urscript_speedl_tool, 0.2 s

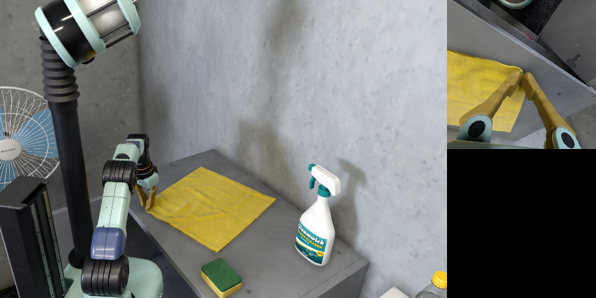R -197 772 1012, 6 99 8, -80 0 60, 3. Camera 797, 3 49 87, 100 -5 0

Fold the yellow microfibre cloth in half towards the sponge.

speedl(in_tool([-0.007, -0.024, -0.093, 0.00, 0.00, 0.00]), a=5)
rq_move(241)
